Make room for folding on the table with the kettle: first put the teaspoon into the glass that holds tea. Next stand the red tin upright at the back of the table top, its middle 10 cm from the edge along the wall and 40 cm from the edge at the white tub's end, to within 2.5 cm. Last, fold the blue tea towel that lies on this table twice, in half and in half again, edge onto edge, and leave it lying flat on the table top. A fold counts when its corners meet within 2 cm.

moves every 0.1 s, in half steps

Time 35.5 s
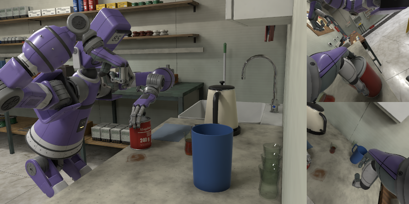C511 R471533466500600501599500483011t517528606i517566608m506543574r490540566e392528443 L482580530490597478540525588096t515513623i521393624m504399626r488399622e516543633

Lm500512500r500512500
Lt500496501i500504501m500499499r500502500
Lt500481504i499511503m500499500
Lt501469505i499518504m500503500
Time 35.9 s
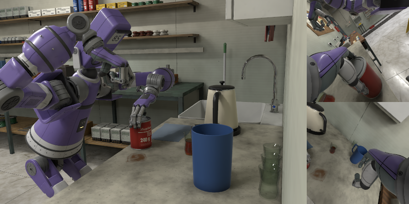C511 R471533466500600501599500483011t517528606i517566608m506543574r490540566e392528443 L482580530490597478540525588096t515511623i521395624m504403625r487404622e515543633

Lt501466504i499520505m500507501
hold
Lm500503500
Li499519504m500504500
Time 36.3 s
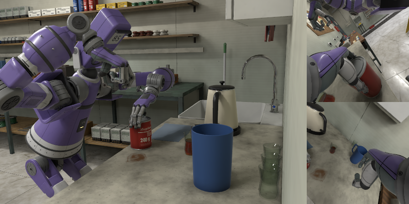C511 R471533466500600500599500483011t517528606i517566608m506543574r490540566e392528443 L482580530490597478540524588092t515508624i521396625m504407626r487403622e515543633

hold
hold
hold
hold
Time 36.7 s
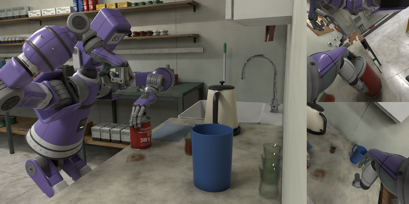C511 R471533466500600500599500483011t517528606i517566608m506543574r490540566e392528443 L482580530490597478540524588092t515508624i522396625m504407626r487403622e515543633

hold
hold
hold
hold
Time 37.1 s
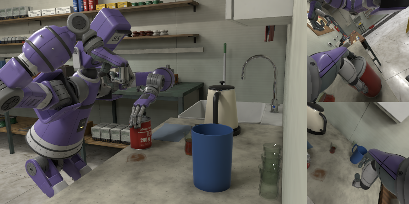C511 R471533466500600500599500483011t517528606i517566608m506543574r490540566e392528443 L482580530490597478540524588092t515508624i522396625m504407626r487403622e515543633

hold
hold
L505482497500494500500
L514460498500488500500
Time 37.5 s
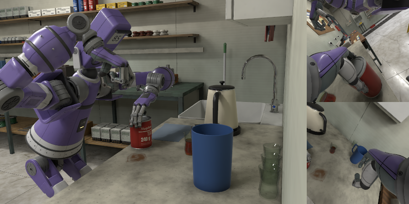C511 R472533466500600501599500483011t517528606i517566608m506543574r490540566e392528443 L483578530490597478538524589091t515508624i522396625m504406626r487403622e515542633

L529446500500478500500
L544446504500468500500
L556464507500464500500
L561486509499464498500t501471503i498520504
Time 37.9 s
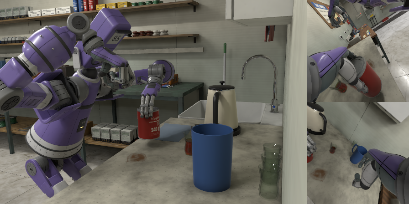C511 R471533466500600501599500483011t517528606i517566608m506543574r490540566e392528443 L493569531495597476517524596092t515508624i522396625m504406626r488403622e514537637

L564498510499462498500e488490526
L564498510500462500500e489492525
L564498510500462500500e491494519
L564500510500462500500e493496510
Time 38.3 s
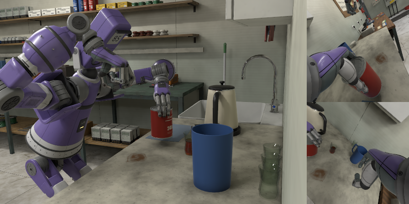C511 R471533466500600501599500483011t517528606i517566608m506543574r490540566e392528443 L506570533502597476490524597091t515508624i521397625m504407626r488403622e511536641

L564498510499462498500e495498509
L566496509499462498500e497498503
L565498507500462500500e501498497
L568498504502462499500e506498489
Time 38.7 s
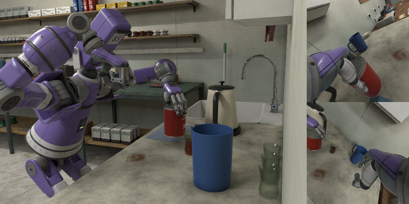C511 R471533466500600500599500483011t517528606i517566608m506543574r490540566e392528443 L521569534508597477464524590091t515508624i521397625m504407626r488403622e511535642

L573500495501462497500e510496480
L577500486499462498500e514494465
L582500477500462500500e520498458
L589500468502462499500e524498443
